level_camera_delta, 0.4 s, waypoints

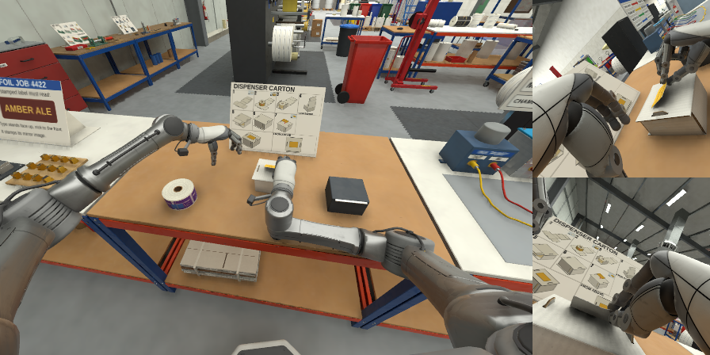R 55 472 545, 6 60 80, 22 -79 58, 0, tips 17 41 134, 26 53 135, 6 54 135, -11 47 60. L -123 440 588, 38 91 18, -82 42 -38, 87, tips 6 31 123, 25 -72 135, 6 -72 136, -10 -56 129. Base. Camera 1427, 0 69 72, 100 0 0

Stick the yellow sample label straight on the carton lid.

R498503495t495514495i498494498m499496498r500500500 L500500500500500500499t500501499i499500500m500500500r500500500 B500500500
